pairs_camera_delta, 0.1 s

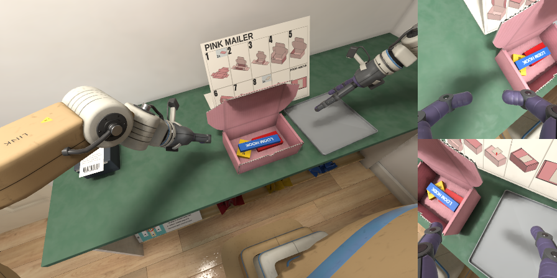R 378 -129 607, -44 39 81, 65 -48 58, 126, tips 0 -72 147, 0 71 148. L -41 7 552, 37 12 92, 93 -4 -37, 36, tips 0 27 130, 0 -26 130. Base. Camera 610, -7 -56 -83

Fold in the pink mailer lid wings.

R: thumb thumb_x=+0 thumb_y=-3 thumb_z=-2 index index_x=+0 index_y=+4 index_z=-1 | L: position x=+0 y=+0 z=+0 rotation rx=+0.1 ry=+0.0 rz=+0.0 thumb thumb_x=+0 thumb_y=+0 thumb_z=+0 index index_x=+0 index_y=+1 index_z=+0 | base forward=+0 left=+0 turn_left=+0.0
